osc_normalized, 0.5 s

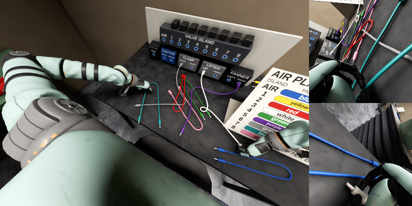R 330 -255 11, 20 18 -96, -86 50 -9, 2, tips 14 29 90, 16 48 92, 5 38 53. L 389 285 27, 25 9 -96, -52 85 -6, 0, tips 16 -30 91, 20 -44 93, 5 -38 52. Base. Head 30 56. Camera 100 36 535, 41 28 -87, 50 -87 -5

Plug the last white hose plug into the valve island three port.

[0.000, 0.000, 0.000, 0.000, 0.000, 0.000, 1.00, 0.000, 0.000, 0.000, 0.000, 0.000, 0.000, 0.000, 0.000, 0.000, -0.114, 0.154, -0.133, -0.010, 0.005, 0.218, 0.99, 0.000, 0.000, 0.000, 0.000, 0.000, 0.000, 0.000, 0.000, 0.000, 0.000, 0.000, 0.000, 0.000, 0.000]
